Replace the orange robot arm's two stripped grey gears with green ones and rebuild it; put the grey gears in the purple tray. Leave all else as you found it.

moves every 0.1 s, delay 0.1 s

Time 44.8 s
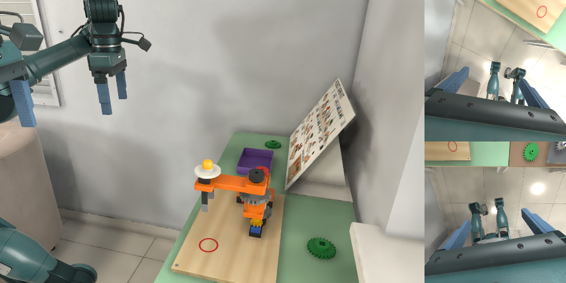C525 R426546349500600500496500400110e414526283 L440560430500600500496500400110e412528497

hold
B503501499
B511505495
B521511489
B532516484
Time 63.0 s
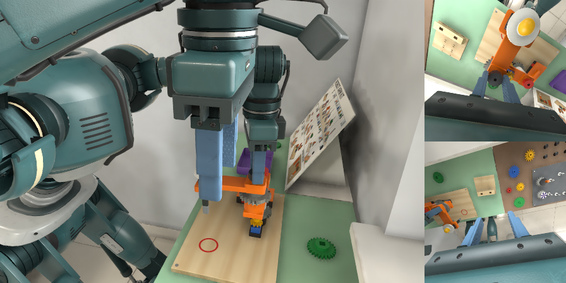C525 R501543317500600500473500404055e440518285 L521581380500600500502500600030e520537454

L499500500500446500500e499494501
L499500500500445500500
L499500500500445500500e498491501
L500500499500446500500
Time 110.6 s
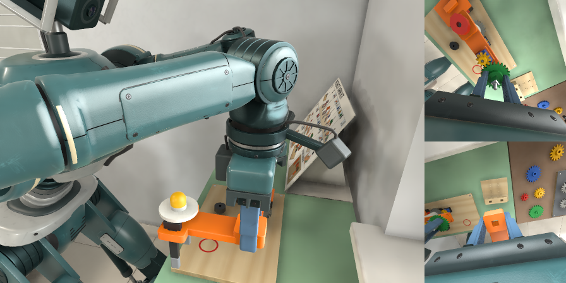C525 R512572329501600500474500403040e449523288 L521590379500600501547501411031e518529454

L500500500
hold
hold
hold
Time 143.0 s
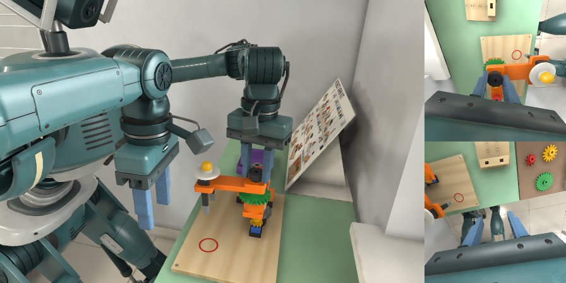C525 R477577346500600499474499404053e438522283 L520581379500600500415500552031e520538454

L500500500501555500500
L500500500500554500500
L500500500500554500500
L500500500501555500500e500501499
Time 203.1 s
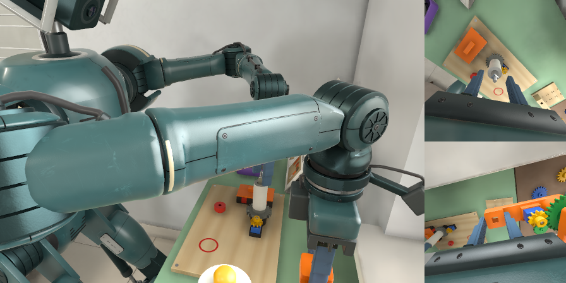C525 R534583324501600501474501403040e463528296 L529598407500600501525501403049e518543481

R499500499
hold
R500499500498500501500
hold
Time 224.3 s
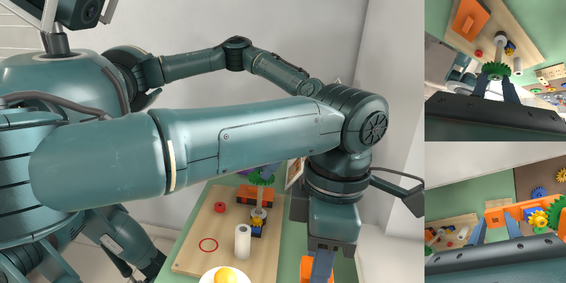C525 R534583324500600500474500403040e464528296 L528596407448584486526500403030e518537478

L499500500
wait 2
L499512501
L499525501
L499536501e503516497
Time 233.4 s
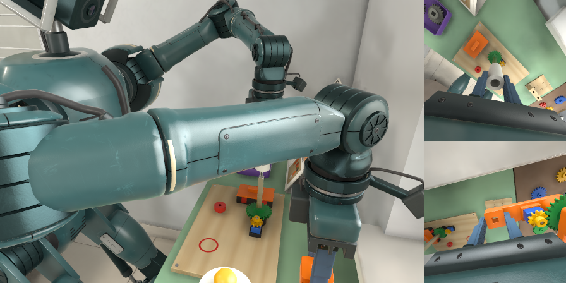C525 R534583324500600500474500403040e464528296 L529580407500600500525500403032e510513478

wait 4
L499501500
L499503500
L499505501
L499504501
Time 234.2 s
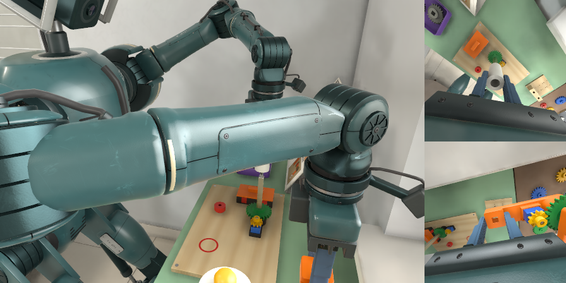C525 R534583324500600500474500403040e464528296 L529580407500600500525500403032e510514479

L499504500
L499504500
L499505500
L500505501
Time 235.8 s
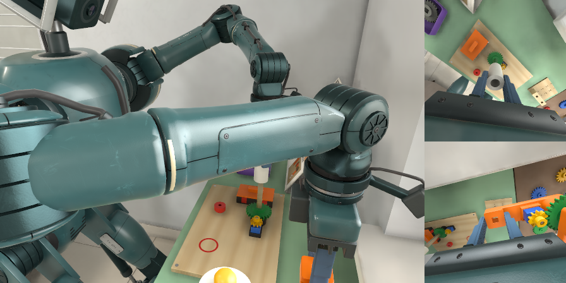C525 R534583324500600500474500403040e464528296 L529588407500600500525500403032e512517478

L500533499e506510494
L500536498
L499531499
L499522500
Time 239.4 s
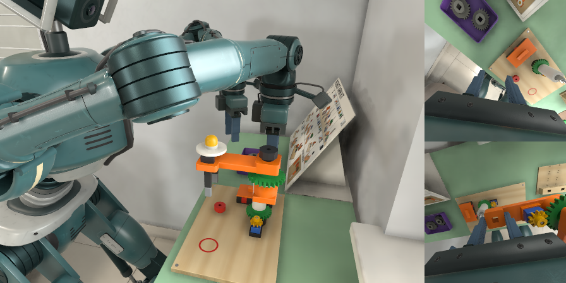C525 R530578392500600500474500404040e483521334 L514591450501600499525499403046e489529521

R496517530 L499513504
R498518515 L500508502
R499513505500500499500
R499507501 L500501499
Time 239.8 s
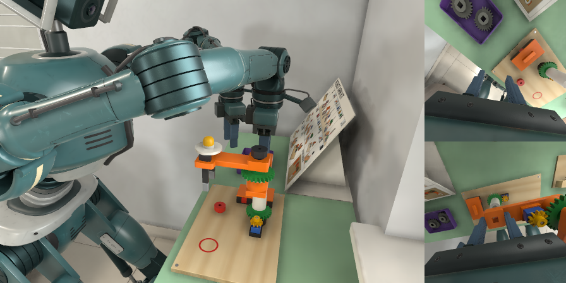C525 R529585406500600500474500404040e487524345 L513597453501600500525500403046e487534524

R498502500
R499501500499500501500
L500500500500499500500
hold
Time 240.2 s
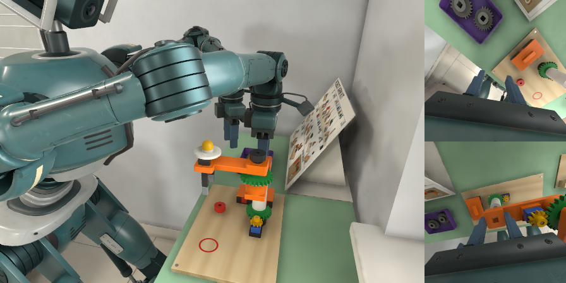C525 R529587407501600500474501403040e487525345 L513597453501600500525500403046e487534524

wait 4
R499501499
R498504499
R498505499499501501500
R499505500
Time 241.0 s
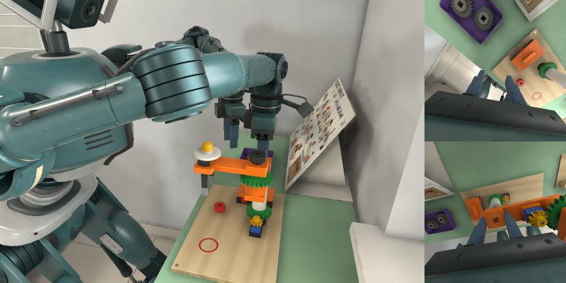C525 R528588407501600500474500403040e487525344 L513597453501600500526500403046e487534524

R499505500
R500506500
R500505499
R500505500
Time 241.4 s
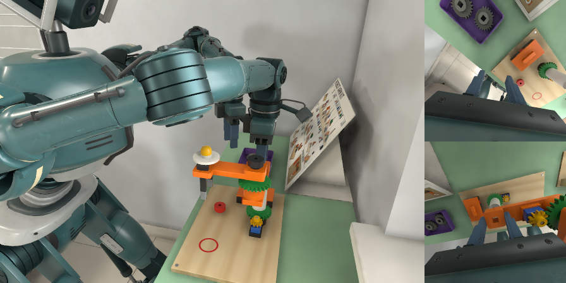C525 R528591407501600500473500404040e487526345 L513597453501600500526500403046e487534524

R500505500
R500505500
R500505500
R500504500
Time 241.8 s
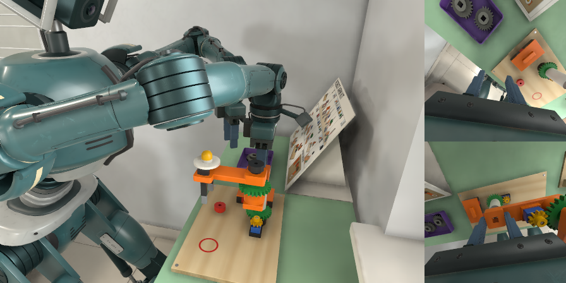C525 R528593407501600500473500404040e488528345 L513597453501600500526500403046e487534524

R500504500
R499505500
R499505500
R499505500
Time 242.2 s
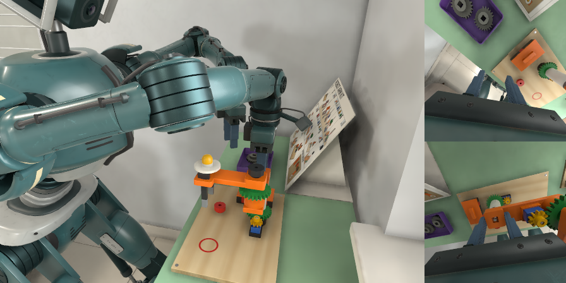C525 R529595407501600500473500404040e488529345 L513597453501600500526500403046e487534524

R499505500
R499504500
R499504499
R499504499
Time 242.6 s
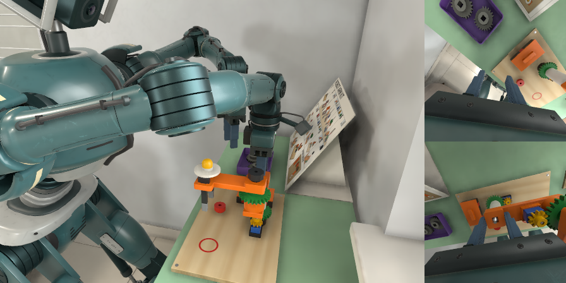C525 R529598407501600500473500404040e488530345 L513597453501600500526500403046e487534524

hold
hold
R500499500
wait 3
R500500500500500500514
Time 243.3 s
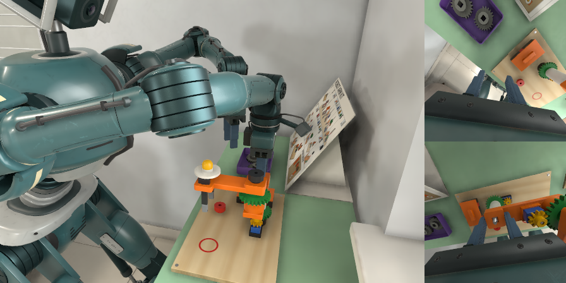C525 R529598407501600500473500404040e488530345 L513597453501600500526500403046e487534524

R500500500500500500511
hold
hold
R500499499
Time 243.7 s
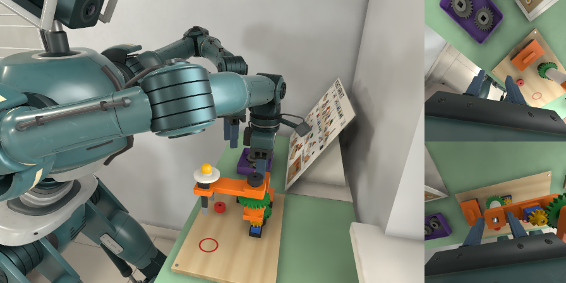C525 R529598407501600500473500404051e488530345 L513597453501600500526500403046e487534524

R499488498
R499475496
R503465485
R508460472 L500500499
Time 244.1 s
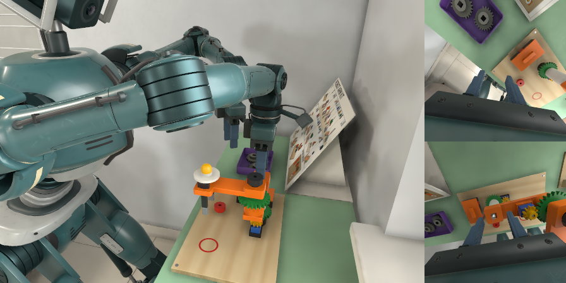C525 R528591405501600500473500404051e488528344 L513597453501600500526500403046e487534524

R511461460 L498505490
R512465454 L495511478
R513469449500500500500 L492517466
R513471447 L490520459
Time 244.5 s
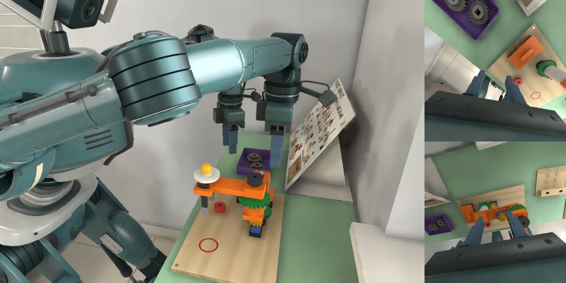C525 R533575388501600500473500404051e484521333 L512600447501600500526500403046e491533520

R513474446e487491474 L488524454e538490452
R511479446e487493477 L488527452e538495446
R510487447e489498478 L489528456e532502447
R508494452 L490526462
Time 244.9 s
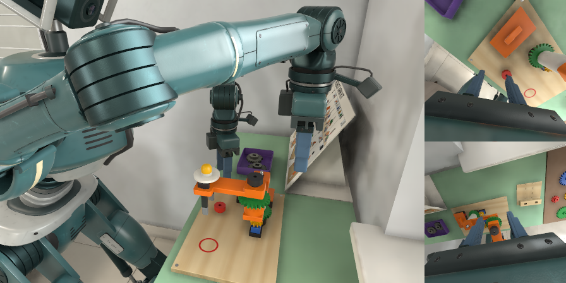C525 R538565365501600500473501404051e478518322 L507611427500600501526501403046e507529500

R507504467 L493521474
R505514483 L495517486
R503514494 L498511495
R501507497 L499505498
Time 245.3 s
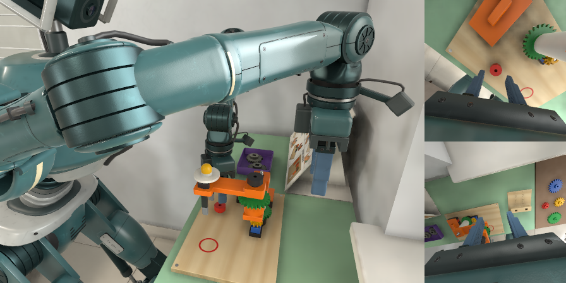C525 R541568353501600500473500404051e476520315 L504620418500600501526500403046e515533485

R500502499 L500502498
R500501500
hold
hold
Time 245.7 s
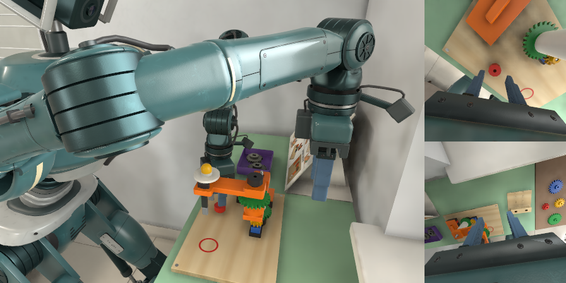C525 R541569352501600500473500404051e476521315 L504621417501600500526500403046e516534484

hold
L501508501
L502516502
L501520502
L500519500
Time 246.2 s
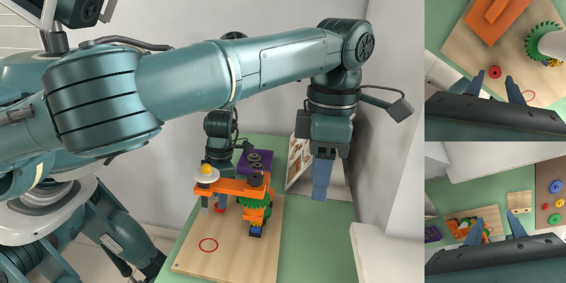C525 R541569352501600500473500404051e476521315 L504624418501600500526500403046e516536484

L499512499
hold
L500500500
L500500500500500500476
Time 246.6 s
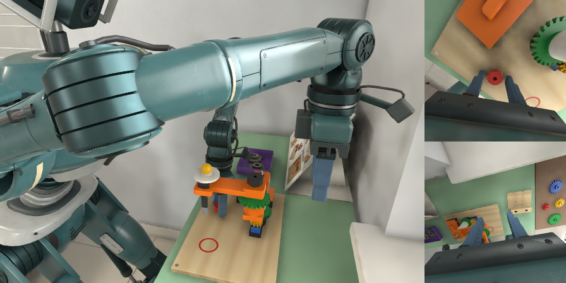C525 R541569352501600500473500404051e476521315 L504629418501600500526500403046e517539483

hold
hold
hold
hold
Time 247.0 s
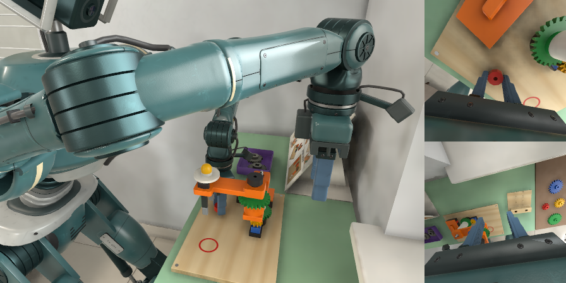C525 R541569352501600500473500404051e476521315 L504629418501600500526500403031e517539483

hold
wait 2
L500485501e497488503
L500468502e493479507
L502454500500499500500e491475512
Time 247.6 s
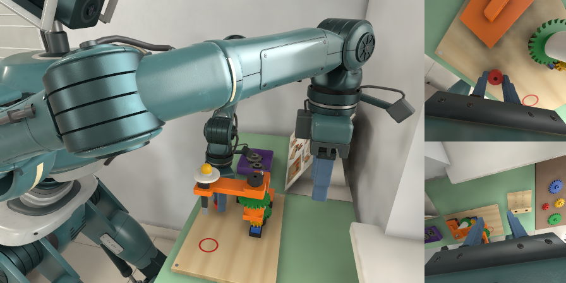C525 R541569352501600500473500404051e476521315 L504625418501600500526500403030e517537483

L506448498500498501500e489473512
L513447496500497501500
L520450493501495500500
L530455489501492500500
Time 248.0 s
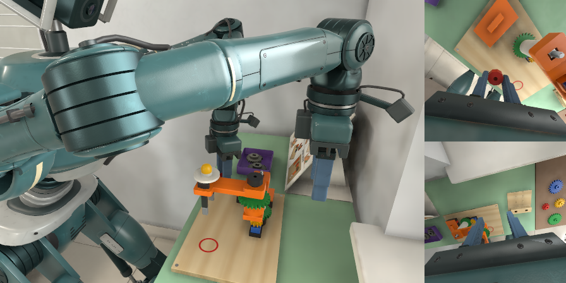C525 R541569352501600500473500404051e476521315 L507606417500600500528500404030e512526488

L538461486500490500500
L541471485500489500500
L538482485500489500500e503493482
L528496488500492500500
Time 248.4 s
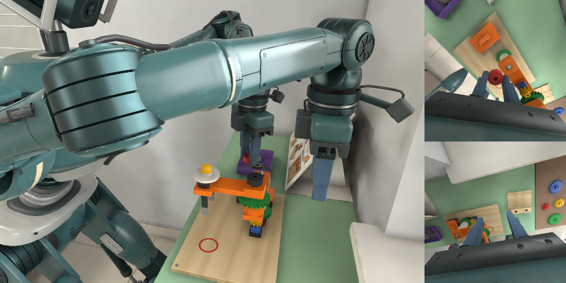C525 R541569352501600500473500404051e476521315 L524588411500600500543501410030e511521485

L517507493500495499500
L508509498
L504505500
L502502500
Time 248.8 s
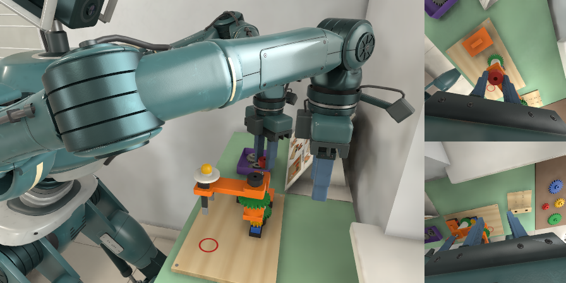C525 R541569352501600500473500404051e476521315 L530590408500600501549501413030e513521480

hold
hold
L500500500
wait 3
L499500500
L498500499
L497500498
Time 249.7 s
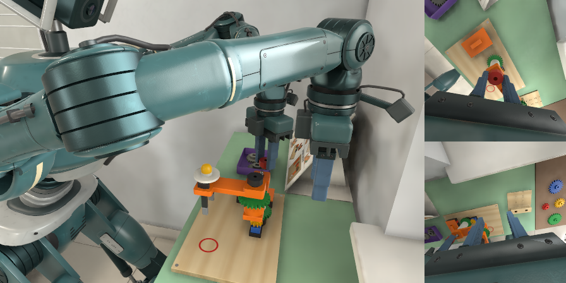C525 R541569352501600500473500404051e476521315 L530590408500600501549500413030e513521480

L496500497
L496501497
L496501498
L496501498499496500500
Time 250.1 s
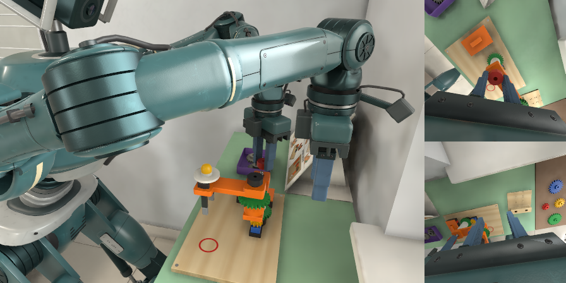C525 R541569352501600500473500404051e476521315 L529590407500600501549500413030e513521480

L498502499499489500500
L500503500500484500500
L500504500500482501500
L501503499500482500500
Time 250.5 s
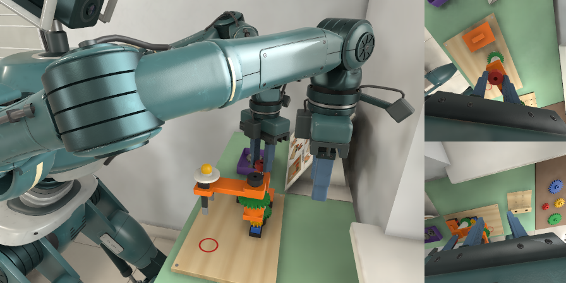C525 R541569352501600500473500404051e476521315 L528591407500600500560500420030e513521479

L501503499500482500500e499496496
L501503499500483500500
L501503499500483500500
L501503500500486500500
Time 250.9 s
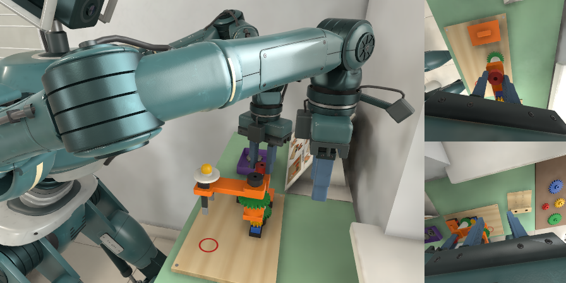C525 R541569352501600500473500404051e476521315 L528592407500600500577500437030e513520478

L501503500
L500503500
L500503500
hold
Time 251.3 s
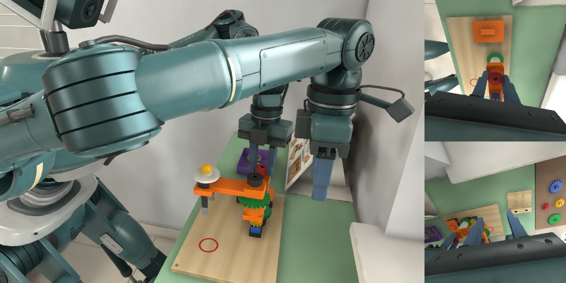C525 R541569352501600500473500404051e476521315 L529594407500600500586500449030e513520478

L501501501
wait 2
L501502500500522500500
L501502500500545500500e503508502
L501502500500555500500
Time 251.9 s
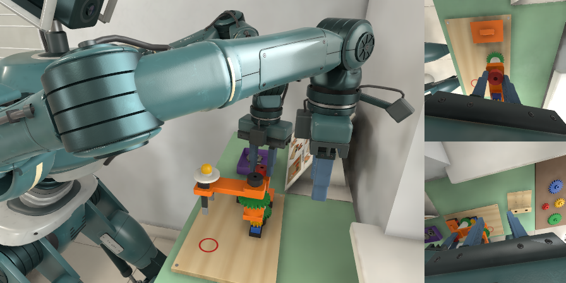C525 R541569352501600500473500404051e476521315 L528594407500600500580500440030e514521478

L501502500500555500500e503509502
L501502500500556500500
L502502499500556500500e502507502
L502502499500556500500
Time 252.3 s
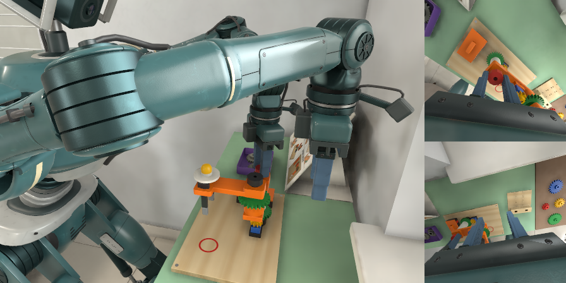C525 R541569352501600500473500404051e476521315 L528594407500600500511500401030e515525479

L502502499499556500500
L502502498499556500500e502507501
L501502497499556499500
L501502497499556500500
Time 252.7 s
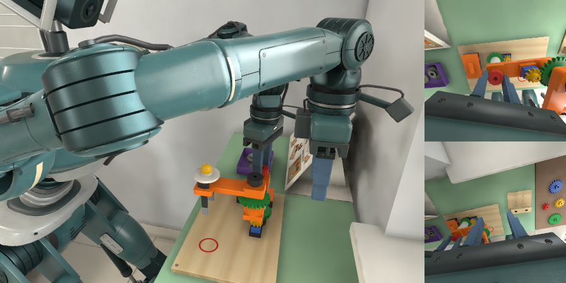C525 R541569352501600500473500404051e476521315 L528594407500600500435500424030e515528480

L501503497499556500500
L500503496499556500500e502507500
L500503496499556500500e501504500
L500503496499556500500e502507499
